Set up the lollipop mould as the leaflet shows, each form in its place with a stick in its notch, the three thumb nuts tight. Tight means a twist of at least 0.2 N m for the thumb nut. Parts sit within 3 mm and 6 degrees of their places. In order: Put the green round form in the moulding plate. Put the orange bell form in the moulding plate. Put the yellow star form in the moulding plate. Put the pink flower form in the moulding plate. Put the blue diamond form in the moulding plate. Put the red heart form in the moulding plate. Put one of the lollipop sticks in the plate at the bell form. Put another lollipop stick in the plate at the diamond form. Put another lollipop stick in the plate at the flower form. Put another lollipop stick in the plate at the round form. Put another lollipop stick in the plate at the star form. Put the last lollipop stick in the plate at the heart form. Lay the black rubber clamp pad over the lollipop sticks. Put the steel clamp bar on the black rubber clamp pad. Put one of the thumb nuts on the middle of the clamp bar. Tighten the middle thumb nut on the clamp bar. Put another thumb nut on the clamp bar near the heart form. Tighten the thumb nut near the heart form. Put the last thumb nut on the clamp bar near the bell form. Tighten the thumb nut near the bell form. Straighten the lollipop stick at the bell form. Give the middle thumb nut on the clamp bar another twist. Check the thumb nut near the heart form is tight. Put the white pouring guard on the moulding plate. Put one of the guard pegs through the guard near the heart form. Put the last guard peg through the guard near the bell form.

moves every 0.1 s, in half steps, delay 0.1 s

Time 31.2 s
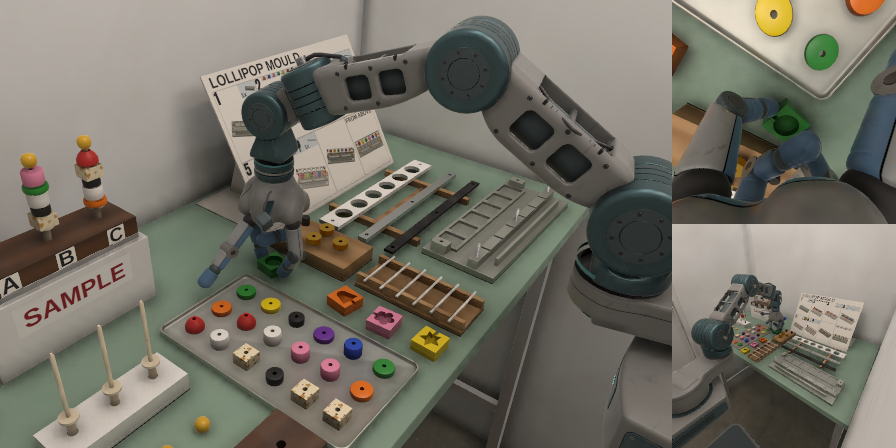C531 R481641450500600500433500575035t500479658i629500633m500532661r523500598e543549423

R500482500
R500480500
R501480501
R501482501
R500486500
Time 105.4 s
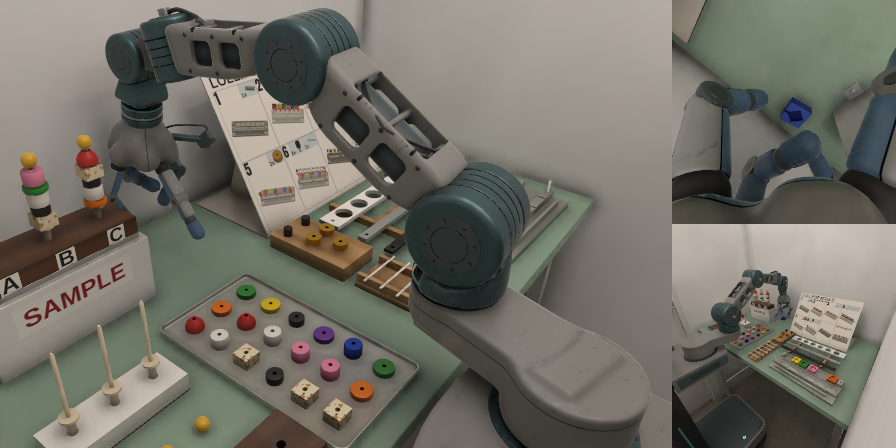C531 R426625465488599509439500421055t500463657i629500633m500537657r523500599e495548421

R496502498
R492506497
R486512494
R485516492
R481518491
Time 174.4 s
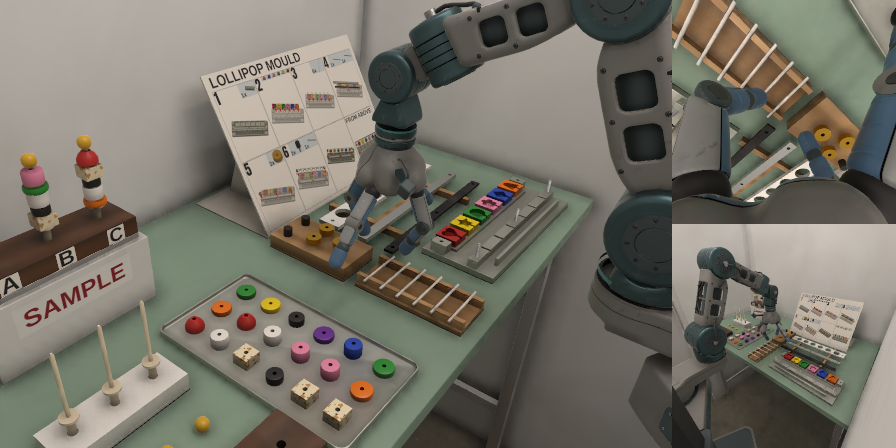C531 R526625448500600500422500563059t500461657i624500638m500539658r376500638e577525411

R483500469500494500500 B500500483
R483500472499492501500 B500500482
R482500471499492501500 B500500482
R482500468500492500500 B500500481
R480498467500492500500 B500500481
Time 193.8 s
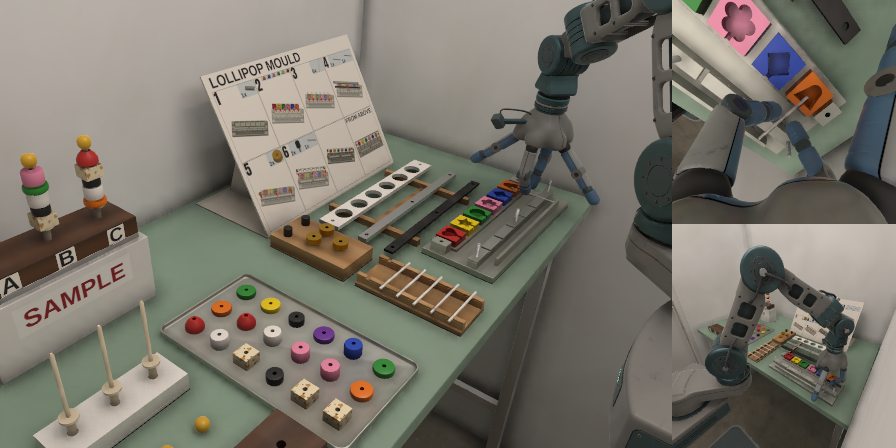C531 R602632513498600502561500579014t500484657i624500638m500516657r376500638e617525453

R443476446496480498500
R443488446496472498500
R446496447497468500500
R447498448497464500500
R444498448496464498500
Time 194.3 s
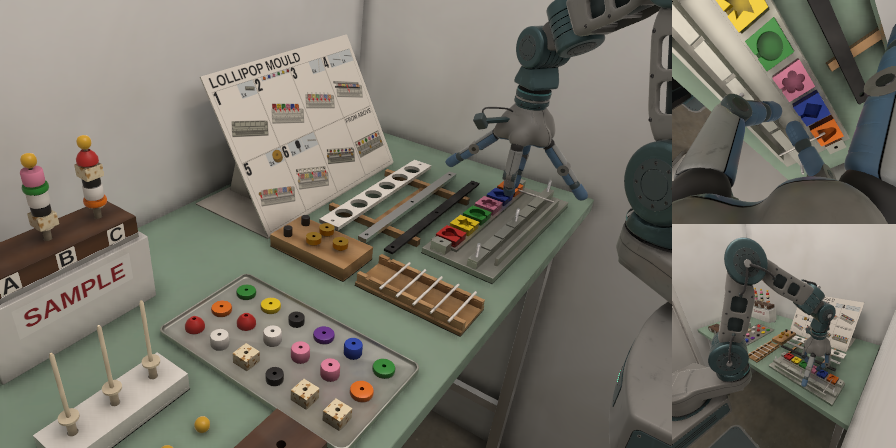C531 R588628499499600499541501591014t500484657i624500638m500516657r376500638e612522444

R446500449496464498500
R446500449496464498500
R447500448494464500500
R447500448494464500500
R447500448496464498500
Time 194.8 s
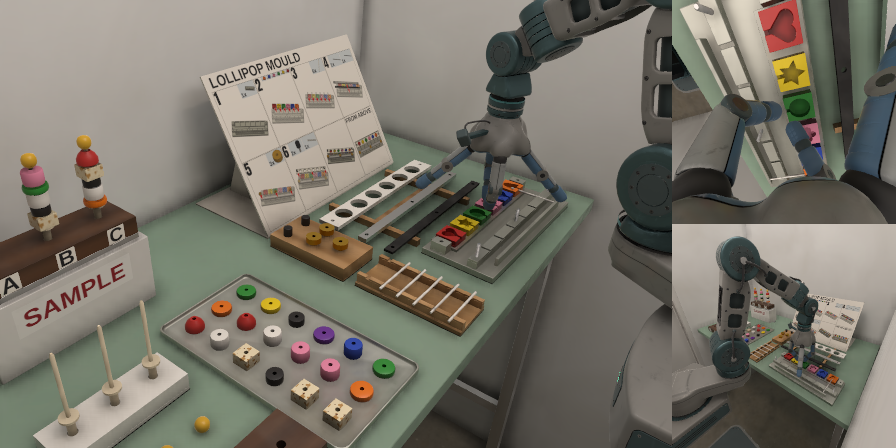C531 R573628485501600495508504600014t500484657i624500638m500516657r376500638e606521439

R447500448496464498500
R447500448497464500500
R449502449497464500500
R449502449496464498500
R449500449496464498500
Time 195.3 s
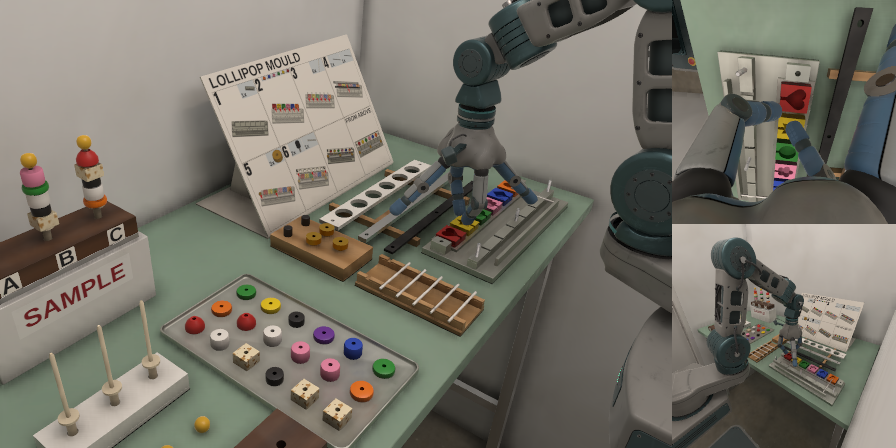C531 R559628471504600494474507596014t500484657i624500638m500516657r376500638e599521434

R448500452496466498500
R451500455497468500500
R454500455496470501500
R457500458496470501500
R459498461497472500500
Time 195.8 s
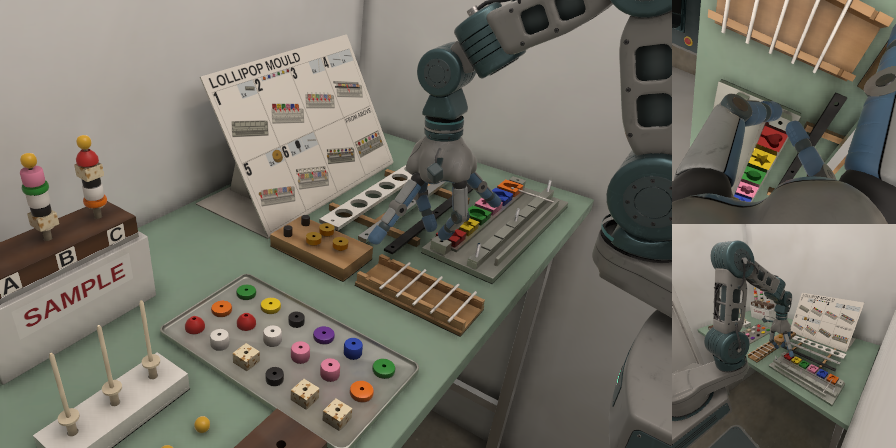C531 R546628458507599492446511584014t500484657i624500638m500516657r376500638e591522431

R462500461497474500500
R464500463497476500500
R466502466499478499500
R467506470499480499500e477508499
R470512470497484500500
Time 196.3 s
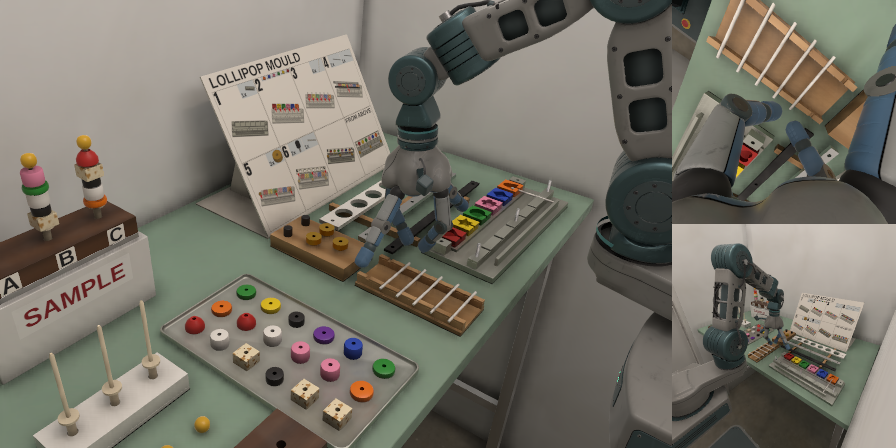C531 R538628450510599492430512570014t500484657i624500638m500516657r376500638e585523428

R473518476497488500500
R474522478499490501500
R477522478500492500500
R485522484500494500500
R491522490
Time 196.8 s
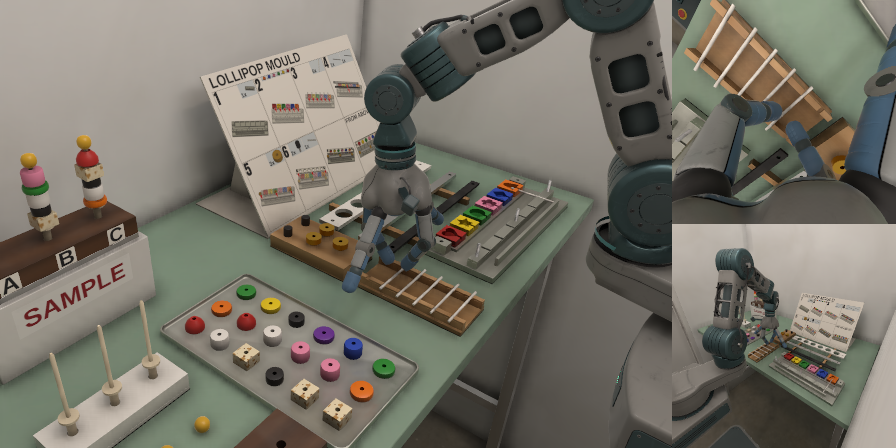C531 R530633443511599492422514561014t500484657i624500638m500516657r376500638e578526428

R496522496499498501500
R499518499
R500514500
R500512500
R500508500
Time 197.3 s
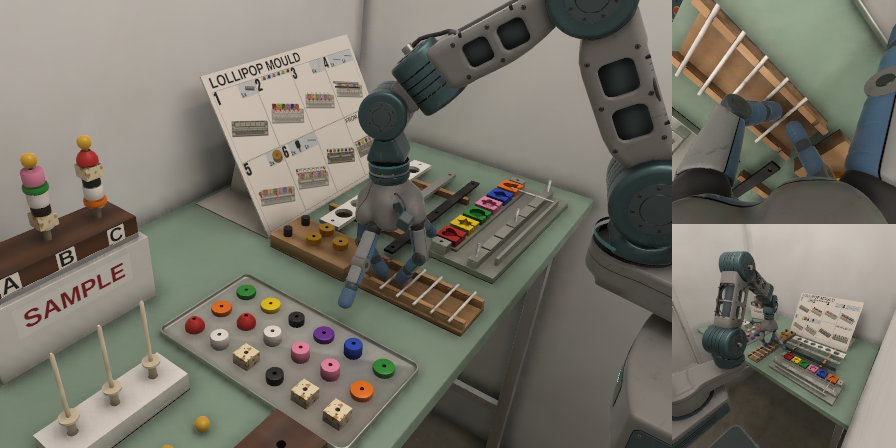C531 R529638441511599491421514560014t500484657i624500638m500516657r376500638e575528429

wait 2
R500500500
hold
Rt500504500m500496500
hold
Rt500504500m500495500
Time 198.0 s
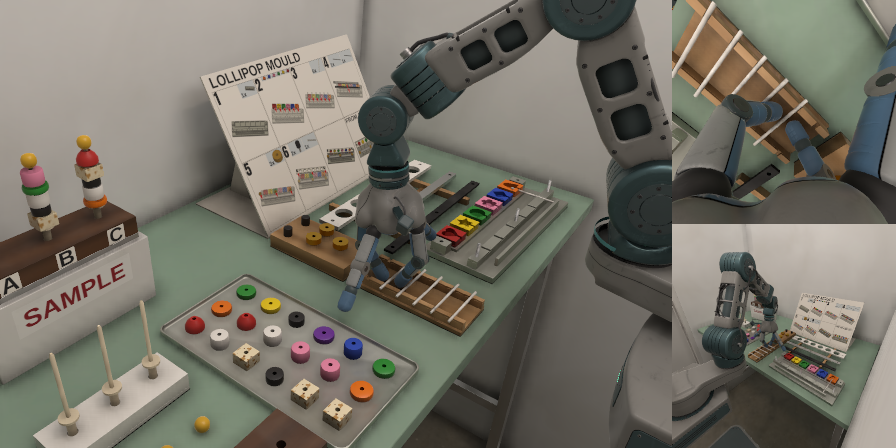C531 R529639441511599491421514560009t500486657i624500638m500514657r376500638e574528429

Rt500504500m500495500
Rt500504500m500495500
Rt500504500m500495500
Rt500501500m500498499
Rt500503498i499500501m500494496r502500501
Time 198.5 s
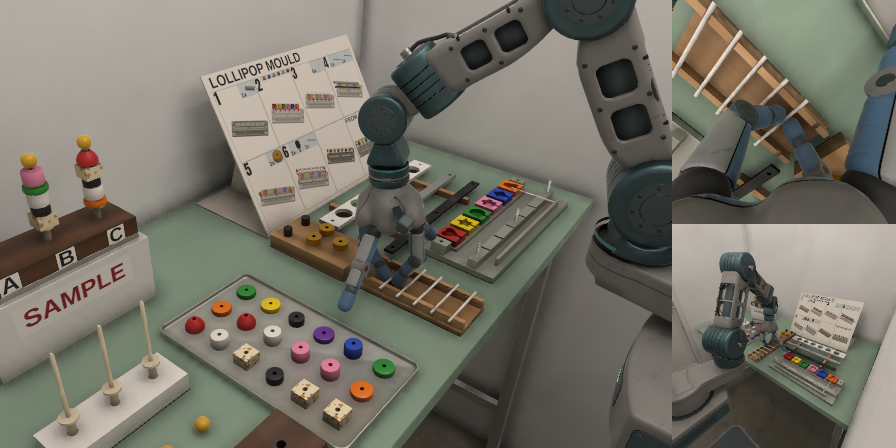C531 R529639441511599491421514560001t500490658i624500638m500510658r376500638e574528429

Rt500505496i495500505m500490494r506500505
Ri493500506m500491495r507500506
Rt500506497i493500506r507500505
Ri493500506r507500505
Ri493500505r507500505
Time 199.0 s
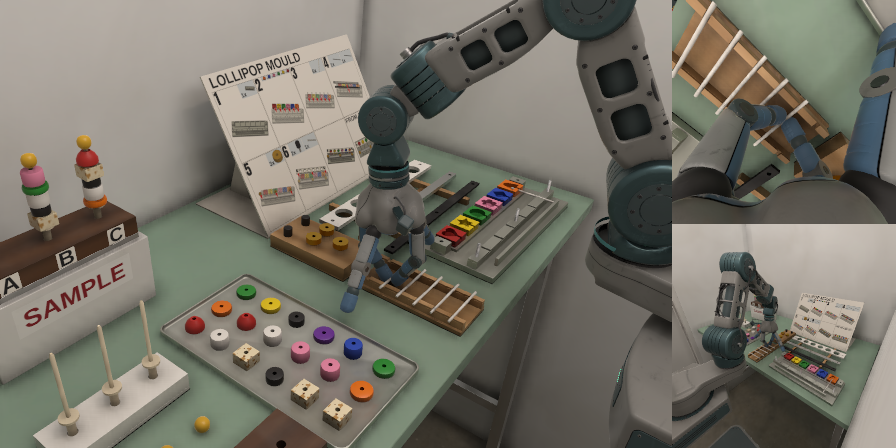C531 R529639441511599491421514560000t500490657i616500645m500509657r385500645e574528429

Ri494500505r507500505
Ri495500503m500491495r507500505
R500496500i495500503r507500504
R500492500r507500504
R500484500i494500503r508500504
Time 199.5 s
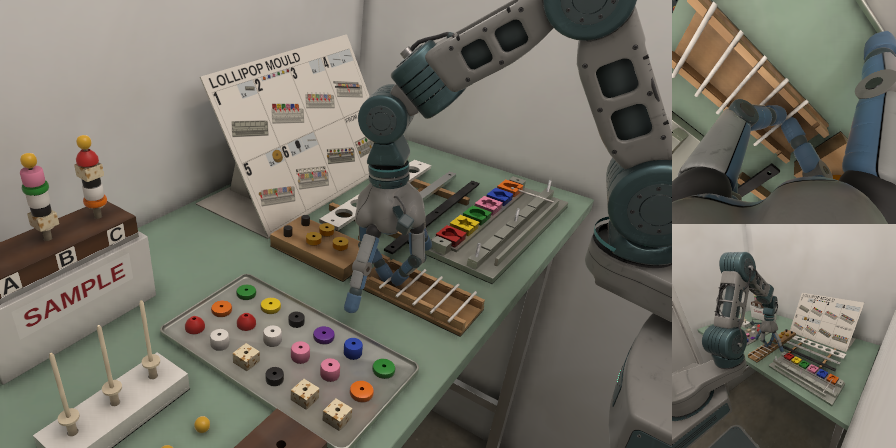C531 R529639441511599491421514560000t500491657i608500650m500509657r394500651e574528429

R500478500i494500503r507500504
R504472504i494500503r506500503
R508468509501502499500i494500503
R516468515501506499500
R522468521500510500500
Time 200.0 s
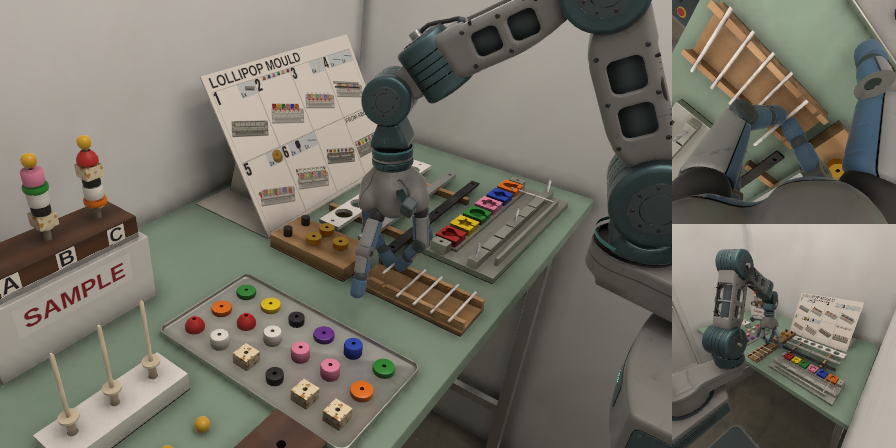C531 R530632442511599492422514561000t500491657i600500654m500509657r402500655e578526428

R529474525500514500500
R533486530503520500500
R535494533503526500500
R538498536503530500500
R543500542503532500500
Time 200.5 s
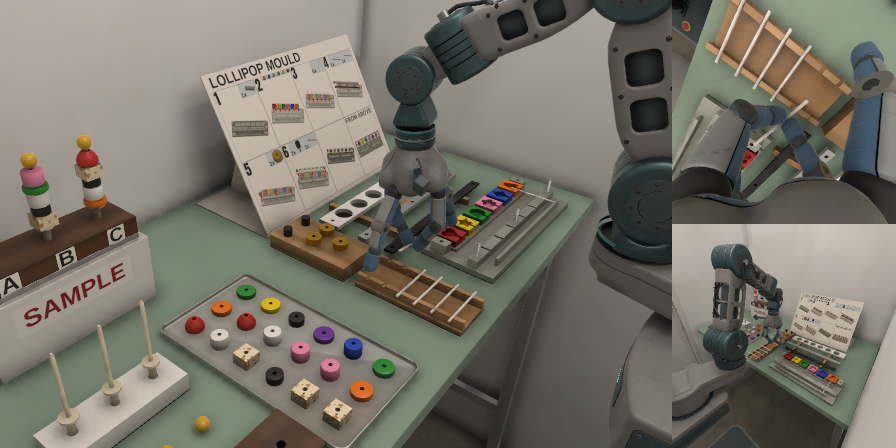C531 R538627450509599492434512574000t500491657i599500655m500509657r402500655e586523429

R546500542503534500500
R546498545504536502500
R547500546504536502500
R547500546503536500500
R549500545503536500500
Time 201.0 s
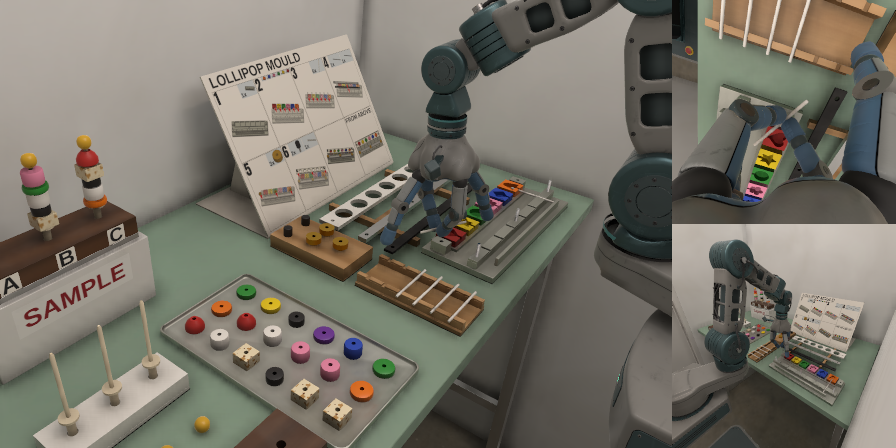C531 R552627463505600492464509593000t500491657i598500655m500509657r402500655e596522432

R549500545504538502500
R549498545506538500500
R549498545504536499500
R546500545503536500500
R547500546504536502500
